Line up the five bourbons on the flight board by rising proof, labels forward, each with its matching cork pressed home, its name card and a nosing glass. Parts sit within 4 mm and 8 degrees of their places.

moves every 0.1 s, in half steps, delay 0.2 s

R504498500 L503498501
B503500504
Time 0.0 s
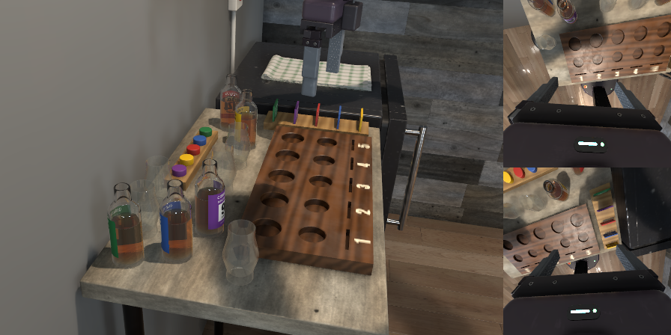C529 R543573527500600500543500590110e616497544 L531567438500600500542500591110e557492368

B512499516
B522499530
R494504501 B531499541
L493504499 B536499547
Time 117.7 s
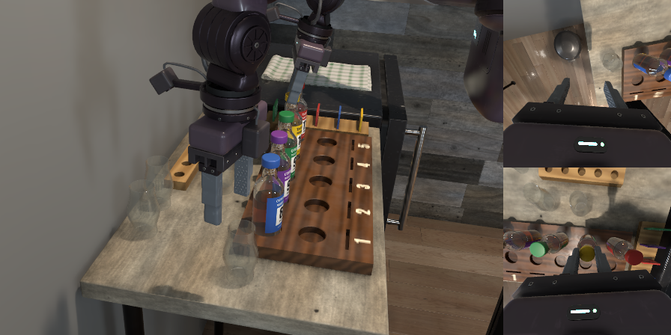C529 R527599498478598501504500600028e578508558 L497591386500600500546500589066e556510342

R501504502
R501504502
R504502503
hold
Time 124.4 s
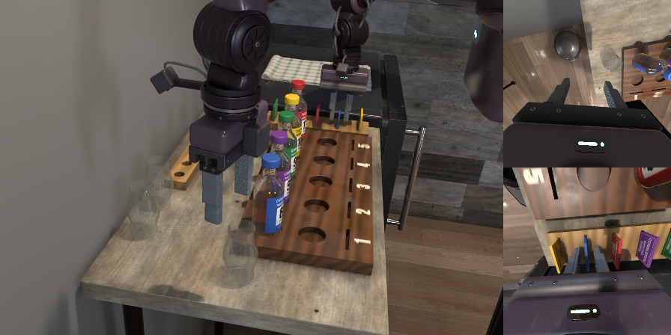C529 R563629544500600500402500520024e620529581 L497591386500600500546500589066e556510342

hold
hold
R501498497
hold
hold
hold
R503500501500500500476
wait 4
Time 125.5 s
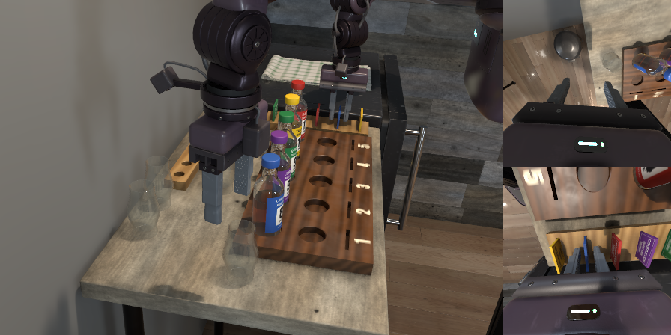C529 R563629544500600500402500520024e619529581 L497591386500600500546500589066e556510342

hold
hold
R502498499
hold
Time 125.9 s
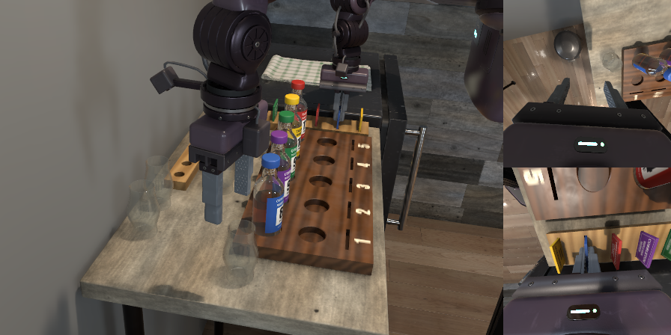C529 R563629544500600500402500520004e619529581 L497591386500600500546500589066e556510342

hold
R502492499
R502484499
R502474499
R502464499
R504458498
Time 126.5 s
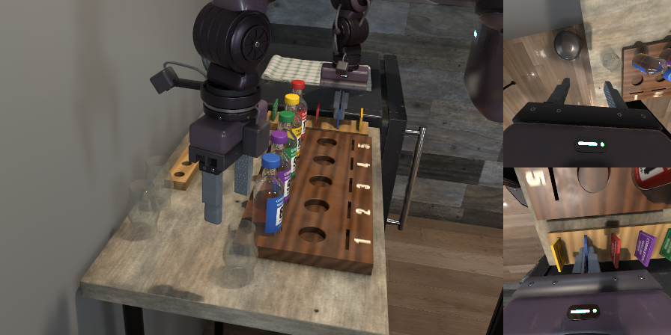C529 R563627544500600500402500520004e621529581 L497591386500600500546500589066e556510342

R502458495
R499468480
R500478464
R499488447
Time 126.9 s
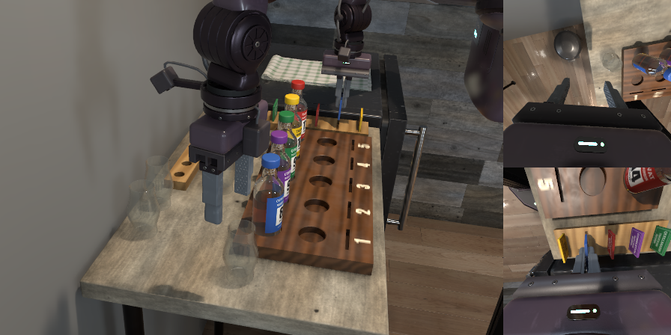C529 R563618543500600500402500520004e622528581 L497591386500600500546500589066e556510342

R499496434
R498498423
R497496417
R497496412
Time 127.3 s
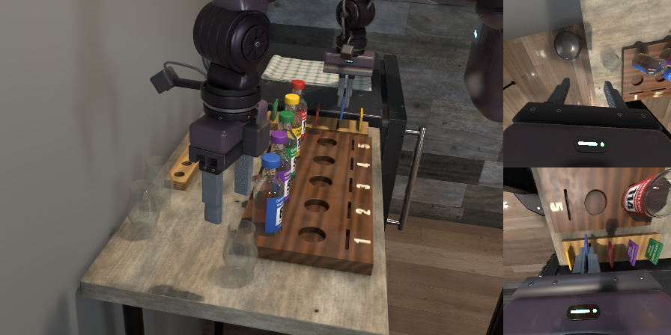C529 R562616531500600500402500520004e610525579 L497591386500600500546500589066e556510342

R495494411e406480461
R497496412e408480453
R498498414
R499498416
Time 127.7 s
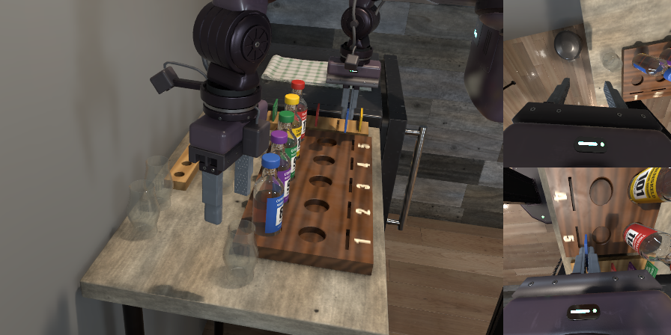C529 R561615511500600501402500520004e590521571 L497591386500600500546500589066e556511342

R499498416e419492435
R498498414e420476423
R494494414e429476419
R493494417e442490422
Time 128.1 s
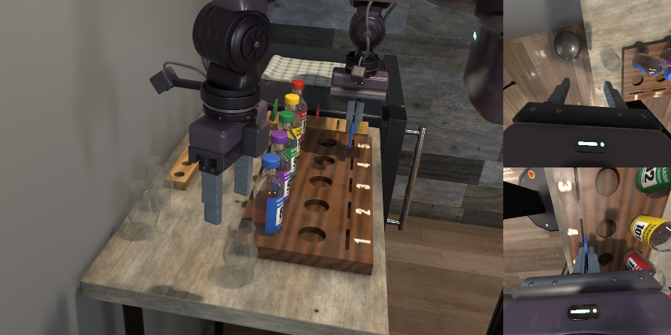C529 R561615490500600501402500520004e572518556 L497591386500600500546500589066e556510342

R493498417
R490498416e453502418
R487500415e462482407
R486500416e469482408
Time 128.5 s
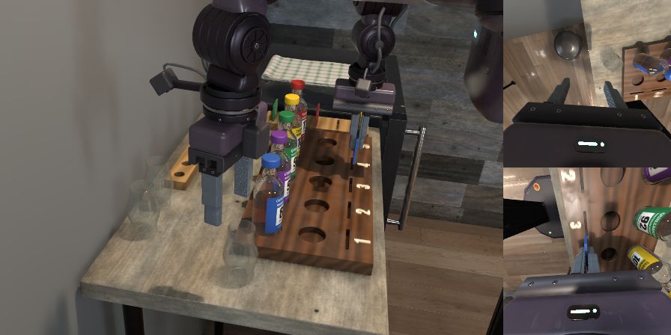C529 R558615470500600501402500520004e560516538 L497591386500600500546500589066e556510342

R485502418e476500418
R483502419
R483504419
R481502420
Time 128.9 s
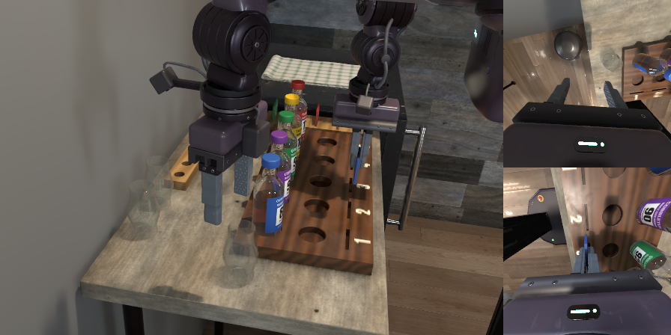C529 R555615454500600501402500520004e554515518 L497591385500600500546500589066e556511342

R483500419
R482500422
R486502429e504504427
R491506444
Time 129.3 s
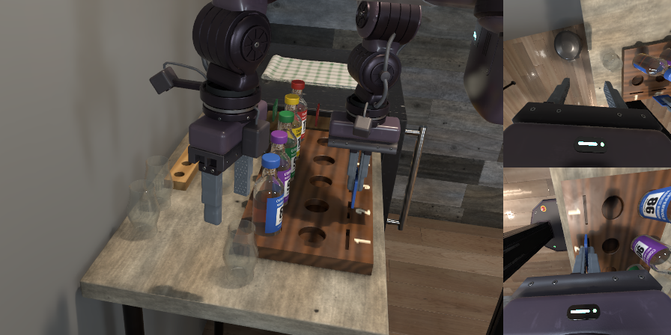C529 R551616435500600500402500520004e552518501 L497591386500600500546500589066e556511342

R495512462
R497520479
R500528491e498528483 L504498503
R501524497e496528493
